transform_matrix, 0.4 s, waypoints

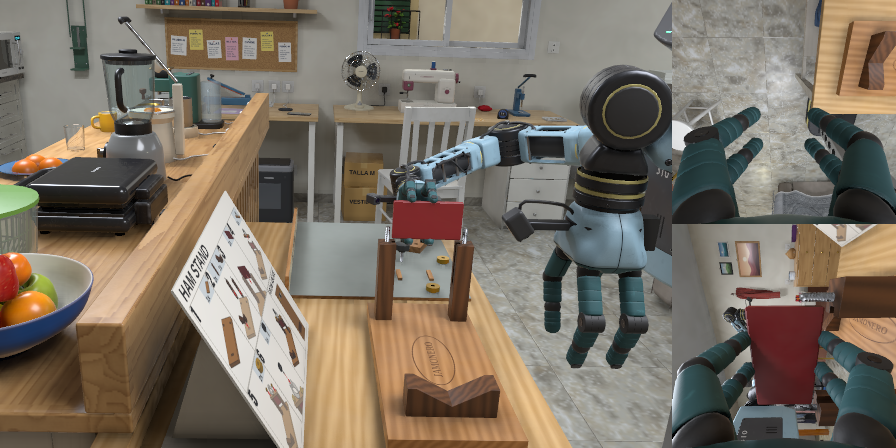R 489 -66 223, -1 100 -2, 1 -2 -100, 63, tips 19 -39 131, 19 41 131, -19 40 131, -19 -39 131. L 401 468 281, 0 0 -100, 2 -100 0, 46, tips 19 31 131, 19 -31 131, -19 -31 131, -19 31 131. Base. Camera 646 1018 573, -1 -95 -32, -100 0 3
right matrix: 1.000 0.006 -0.009 0.489 0.010 -0.016 1.000 -0.066 0.006 -1.000 -0.016 0.223; gripper: 0.063; thumb: 0.019 -0.039 0.131; index: 0.019 0.041 0.131; middle: -0.019 0.040 0.131; ring: -0.019 -0.039 0.131
left matrix: 1.000 0.021 0.004 0.401 0.021 -1.000 -0.001 0.468 0.004 0.001 -1.000 0.281; gripper: 0.046; thumb: 0.019 0.031 0.131; index: 0.019 -0.031 0.131; middle: -0.019 -0.031 0.131; ring: -0.019 0.031 0.131
base: 0.000 0.000 0.000

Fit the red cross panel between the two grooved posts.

right matrix: 1.000 0.006 -0.009 0.489 0.009 -0.018 1.000 -0.066 0.006 -1.000 -0.018 0.213; gripper: 0.048; thumb: 0.019 -0.013 0.125; index: 0.019 0.000 0.119; middle: -0.019 0.001 0.120; ring: -0.019 0.000 0.120
